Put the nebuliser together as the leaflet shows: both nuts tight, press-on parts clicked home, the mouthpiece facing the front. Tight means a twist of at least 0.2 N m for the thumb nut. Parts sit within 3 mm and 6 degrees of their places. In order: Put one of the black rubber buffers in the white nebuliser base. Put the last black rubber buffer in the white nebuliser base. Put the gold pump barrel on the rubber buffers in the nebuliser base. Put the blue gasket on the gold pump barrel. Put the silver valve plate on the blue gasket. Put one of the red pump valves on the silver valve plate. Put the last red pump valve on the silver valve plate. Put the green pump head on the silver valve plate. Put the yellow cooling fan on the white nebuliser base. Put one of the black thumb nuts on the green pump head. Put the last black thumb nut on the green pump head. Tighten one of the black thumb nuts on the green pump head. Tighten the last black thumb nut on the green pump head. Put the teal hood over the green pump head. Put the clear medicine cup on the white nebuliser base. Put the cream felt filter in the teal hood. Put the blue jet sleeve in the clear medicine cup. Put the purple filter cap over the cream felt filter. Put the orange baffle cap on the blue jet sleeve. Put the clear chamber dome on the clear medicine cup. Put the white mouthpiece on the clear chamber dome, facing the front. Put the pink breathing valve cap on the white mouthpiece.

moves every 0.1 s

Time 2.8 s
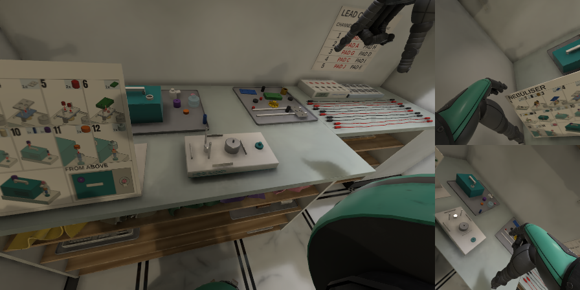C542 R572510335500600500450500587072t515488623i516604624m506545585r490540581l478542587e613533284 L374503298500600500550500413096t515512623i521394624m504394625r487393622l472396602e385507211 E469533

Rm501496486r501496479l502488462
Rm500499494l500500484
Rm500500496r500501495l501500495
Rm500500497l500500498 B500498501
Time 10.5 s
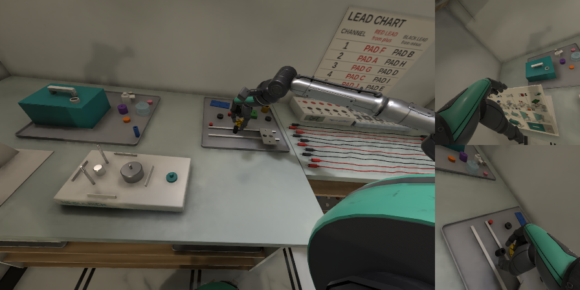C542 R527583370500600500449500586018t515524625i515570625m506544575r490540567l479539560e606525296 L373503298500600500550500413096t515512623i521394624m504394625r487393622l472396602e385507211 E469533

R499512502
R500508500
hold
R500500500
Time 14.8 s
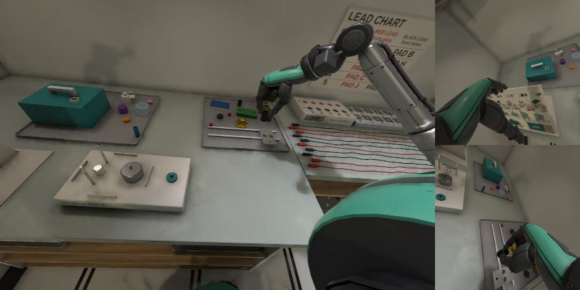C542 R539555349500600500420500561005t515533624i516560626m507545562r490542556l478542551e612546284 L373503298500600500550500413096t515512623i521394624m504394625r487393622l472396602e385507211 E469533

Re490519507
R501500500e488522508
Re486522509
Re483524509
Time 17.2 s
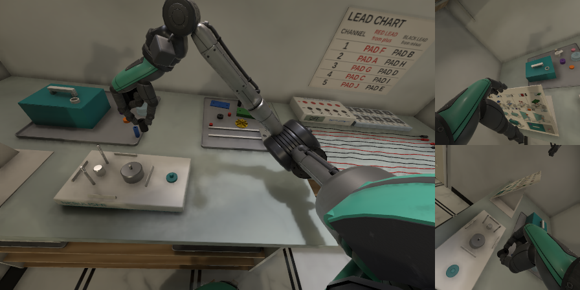C542 R456555325501600499401501489005t515533624i516560626m507545562r490542556l478542551e548556318 L373503298500600500550500413096t515512623i521394624m504394625r487393622l472396602e385507211 E469533

R436502481501486501500
R443506483500489502500
R461513488500493502500
R480517494500496501500t502511497r500501499
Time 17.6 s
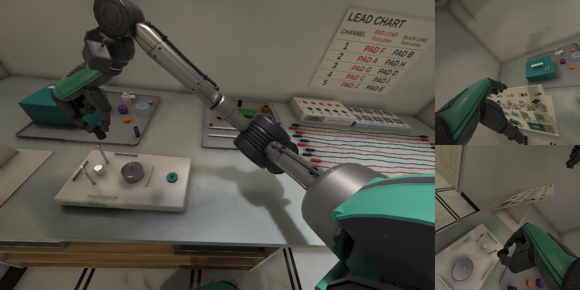C542 R437558319500600500403500476005t515533624i516560626m507545562r490542556l478542551e530553317 L373503298500600500550500413096t515512623i521394624m504394625r487393622l472396602e385507211 E469533

R494513499
R499506500
R500501500501500501500
R500500499
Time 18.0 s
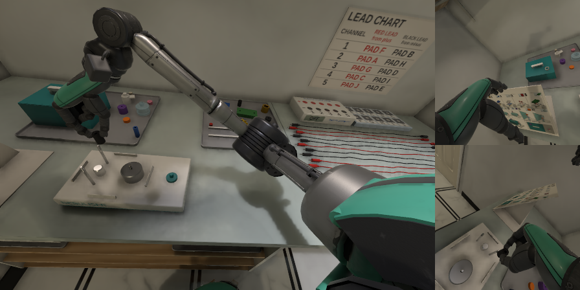C542 R436561319500600500403500475005t516533624i516560625m507545562r490543556l478542551e529555316 L373503298500600500550500413096t515512623i521394624m504394625r487393622l472396602e385507211 E469533

hold
hold
hold
R498497497498500503500
R496494495497500505500
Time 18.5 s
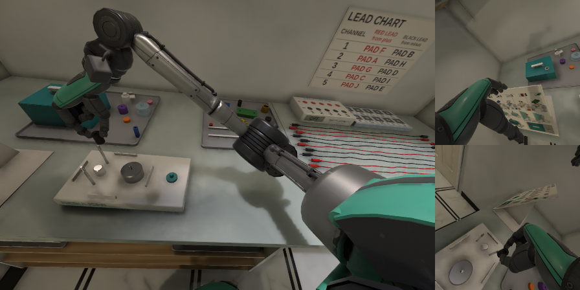C542 R435561319498600499403498475005t516533624i516560625m507545562r490543556l478542551e529555316 L373503298500600500550500413096t515512623i521394624m504394625r487393622l472396602e385507211 E469533

R497496496
R499499498
R500501499
hold
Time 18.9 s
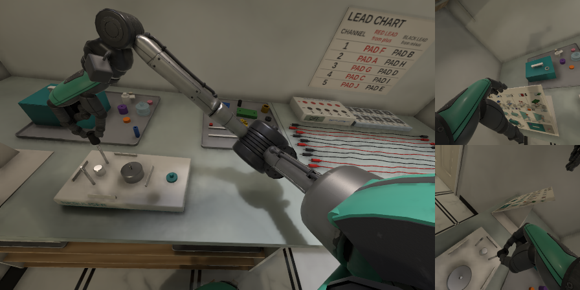C542 R434560317495600498403495475005t516533624i516560625m507545562r490543556l478542551e529556315 L373503298500600500550500413096t515512623i521394624m504394625r487393622l472396602e385507211 E469533

hold
hold
R500501500
R501502500500500501500
R501503499
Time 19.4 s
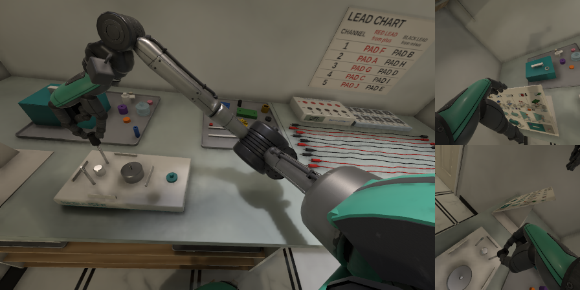C542 R435561317495600497403494475005t516533624i516560625m507545562r490543556l478542551e530557315 L373503298500600500550500413096t515512623i521394624m504394625r487393622l472396602e385507211 E469533

R501504499
R500504500
R500504500
R500503500
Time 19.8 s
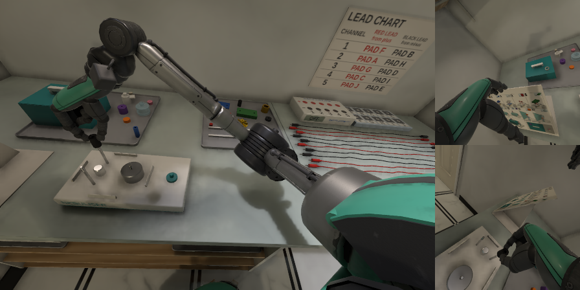C542 R434562317494600497403494475005t516533624i516560625m507545562r490543556l478542551e530558315 L373503298500600500550500413096t515512623i521394624m504394625r487393622l472396602e385507211 E469533

R500503500
R501503500
R501504500
R500505500
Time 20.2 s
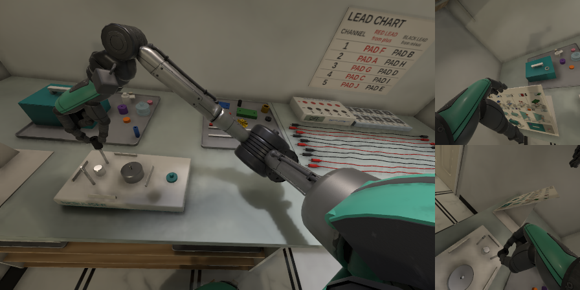C542 R435564317494600498403494475005t516533624i516560625m507545562r490543556l478542551e531559315 L373503298500600500550500413096t515512623i521394624m504394625r487393622l472396602e385507211 E469533

R500505500
R500505500
R500505499
R500505499
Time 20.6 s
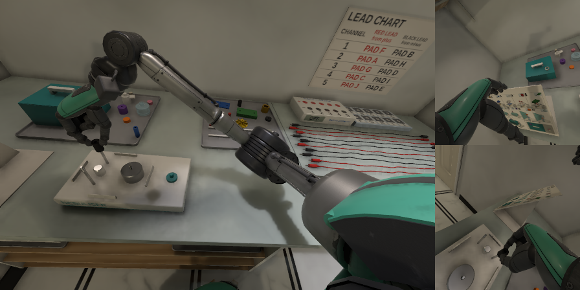C542 R434566317494600498403494475005t516533624i516560625m507545562r490543556l478542551e531560314 L373503298500600500550500413096t515512623i521394624m504394625r487393622l472396602e385507211 E469533

R500506500
R500506500
R500506500
R500505499
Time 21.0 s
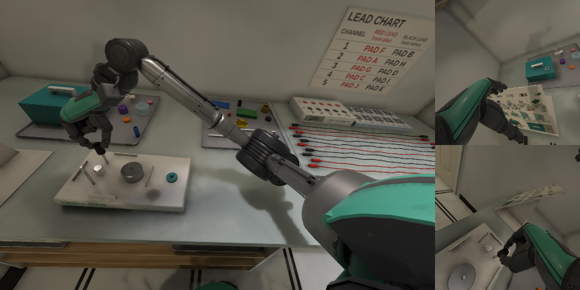C542 R434569317494600497403494475005t516533624i516560625m507545562r490543556l478542551e532561314 L373503298500600500550500413096t515512623i521394624m504394625r487393622l472396602e385507211 E469533

R500505499
R500505499
R500506500
R500506500
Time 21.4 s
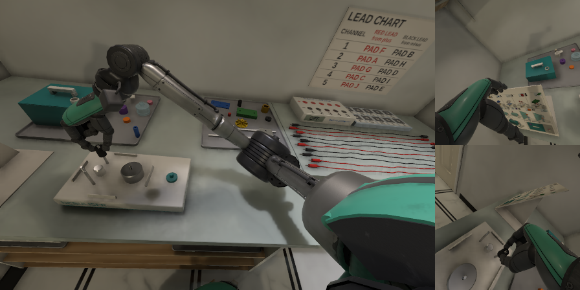C542 R434571317494600498403494475005t516533624i516560625m507545562r490543556l478542551e532562313 L373503298500600500550500413096t515512623i521394624m504394625r487393622l472396602e385507211 E469533

R500506499
R500505499
R500505500
R500505500
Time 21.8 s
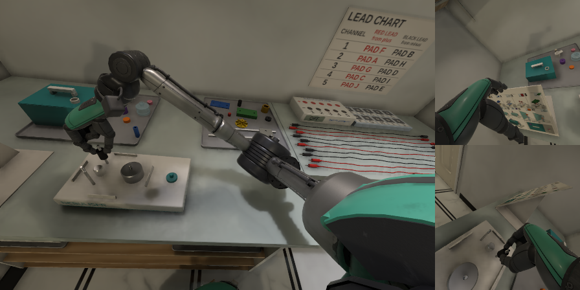C542 R434573317494600497403494475005t516533624i516560625m507545562r490543556l478542551e533563313 L373503298500600500550500413096t515512623i521394624m504394625r487393622l472396602e385507211 E469533

R500505499
R500505499
R500506499
R500506500
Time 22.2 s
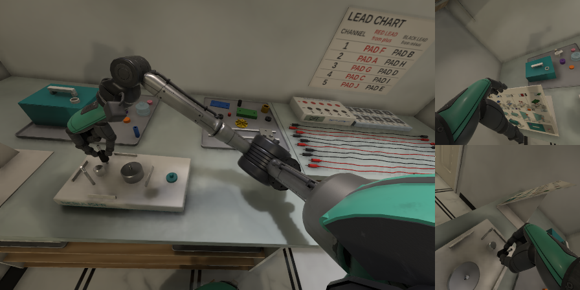C542 R434576317494600498403494475005t516533624i516560625m507545562r490543556l478542551e533564312 L373503298500600500550500413096t515512623i521394624m504394625r487393622l472396602e385507211 E469533

R500506500
R500505499
R500504499
R500503499
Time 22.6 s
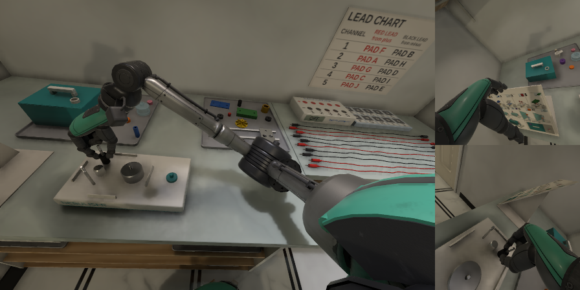C542 R434578317494600498403494475005t516533624i516560625m507545562r490543556l478542551e534565312 L373503298500600500550500413096t515512623i521394624m504394625r487393622l472396602e385507211 E469533

R500503500
R500503500
R500503499
R500503499
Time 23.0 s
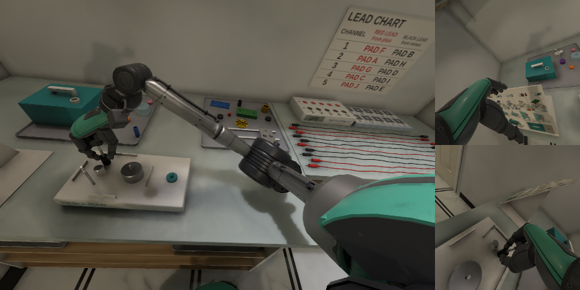C542 R434579317494600498403494475005t516533624i516560625m507545562r490543556l478542551e534566312 L373503298500600500550500413096t515512623i521394624m504394625r487393622l472396602e385507211 E469533

R500499500
R501499499
hold
hold
hold
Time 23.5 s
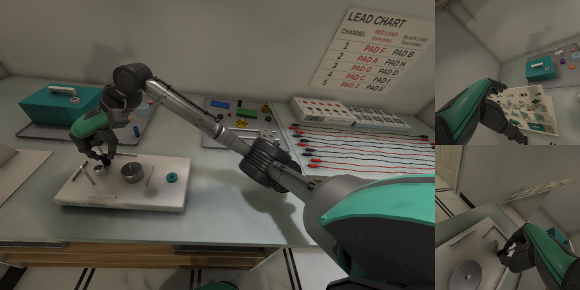C542 R434579317494600497403494475005t516533624i516560625m507545562r490543556l478542551e534566312 L373503298500600500550500413096t515512623i521394624m504394625r487393622l472396602e385507211 E469533

Rt500512497i501488496
Rt500511497i501489496
Rt500505499i501495499
Rt501500500i501500500
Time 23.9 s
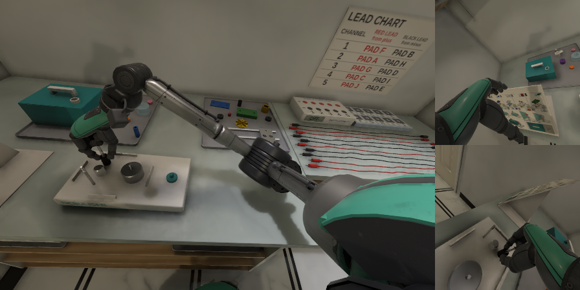C542 R434579317494600497403494475006t515532624i516561626m507545562r490543556l478542551e534566312 L373503298500600500550500413096t515512623i521394624m504394625r487393622l472396602e385507211 E469533

Rt501499500i500501500
Rt501498500i500502500
Rt500498500i499502500
Rt500496500i500504500
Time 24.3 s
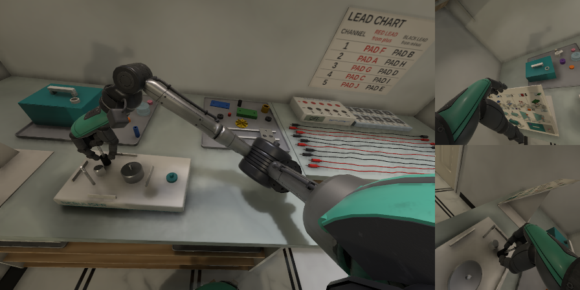C542 R434579317494600497403494475010t516530625i516563626m507545562r490543556l478542551e534566312 L373503298500600500550500413096t515512623i521394624m504394625r487393622l472396602e385507211 E469533

Rt500494500i500507500m500499505r500498504l500499504
Rt500495500i500506500r500499503l500499503
Rt499497500m500499509r500498507l501498506
Rm500499507r500499504l500500503
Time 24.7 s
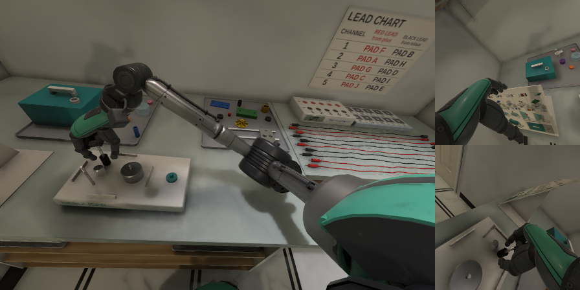C542 R434578317494600497403494475017t516525625i516569626m507544569r490541561l478540556e534566312 L373503298500600500550500413096t515512623i521394624m504394625r487393622l472396602e385507211 E469533

Rt499499500m500498510l500500503
Rm499500510r500500502l500500502
R500490499m499502509r500500502
R500477499m499503506r500500502
